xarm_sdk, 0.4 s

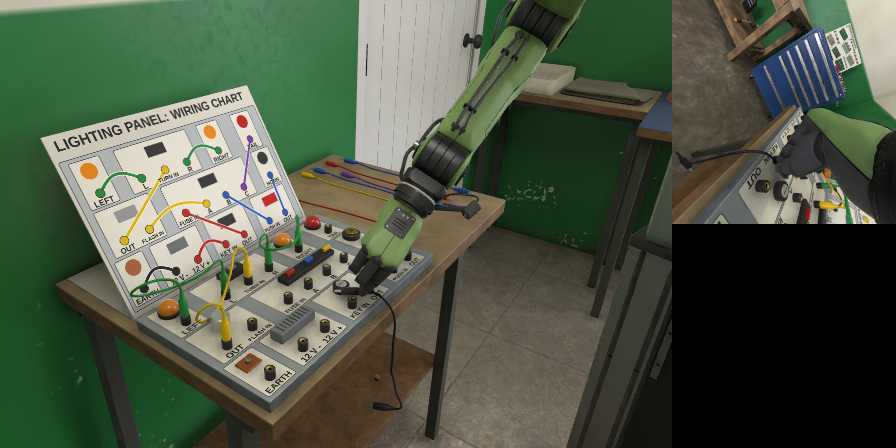R 245 -371 872, 22 -40 -89, 88 48 0, 0, tips 14 42 125, 17 52 126, 7 45 66, -10 41 59. Camera 699 116 1332, -56 -69 -47, -78 63 1
arm.set_servo_cartesian([245.4, -371.2, 871.7, 179.8, 27.2, 118.6])
arm.set_gripper_position(0)
arm.move_thumb(14.0, 41.7, 125.1)
arm.move_index(17.3, 51.7, 125.8)
arm.move_middle(6.5, 44.7, 66.0)
arm.move_ring(-10.3, 41.4, 59.2)

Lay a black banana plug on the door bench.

arm.set_servo_cartesian([247.0, -372.6, 872.7, 179.7, 27.4, 118.5])
arm.move_thumb(15.4, 51.4, 122.0)
arm.move_index(17.6, 42.2, 122.4)
arm.move_ring(-10.3, 41.5, 59.5)
